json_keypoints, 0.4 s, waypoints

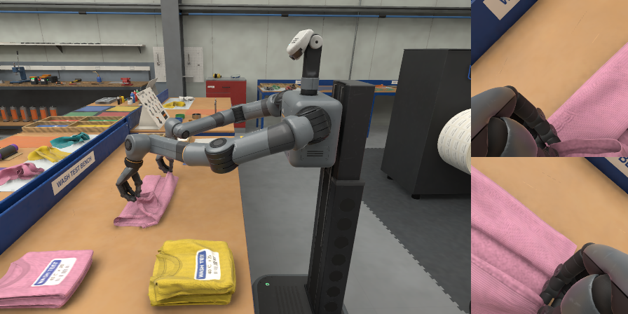R 645 -219 47, -34 1 -94, 94 -3 -34, 0, tips 18 42 121, 24 58 124, 6 58 124, -13 53 121. L 707 84 68, -34 3 -94, -94 8 34, 0, tips 16 -45 121, 24 -56 124, 6 -56 124, -13 -51 121. Base. Camera 328 1097 606, 0 -94 -35, -100 0 1
{"right": {"points": [686.5, -220.3, 160.0, 635.9, -219.1, 50.8, 654.6, -219.7, 43.9], "thumb": [18.1, 42.3, 120.9], "index": [24.5, 57.9, 124.0], "middle": [5.6, 58.0, 123.9], "ring": [-13.1, 52.7, 121.1]}, "left": {"points": [748.4, 81.0, 181.2, 698.0, 84.8, 71.9, 716.7, 83.1, 65.1], "thumb": [15.5, -44.9, 120.6], "index": [24.3, -56.1, 124.1], "middle": [5.6, -56.0, 123.8], "ring": [-12.9, -51.0, 120.7]}, "base": [0.0, 0.0, 0.000]}

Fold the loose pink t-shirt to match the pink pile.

{"right": {"points": [697.3, -219.8, 143.6, 644.1, -218.6, 35.6, 662.8, -219.1, 28.3], "thumb": [21.1, 66.4, 108.7], "index": [23.5, 40.8, 116.7], "middle": [5.6, 49.9, 120.4], "ring": [-13.2, 52.5, 121.1]}, "left": {"points": [770.1, 77.0, 146.4, 715.3, 82.7, 39.4, 733.7, 80.5, 31.7], "thumb": [20.9, -68.2, 108.6], "index": [23.4, -38.7, 116.1], "middle": [5.6, -47.0, 119.7], "ring": [-13.0, -51.0, 120.7]}}
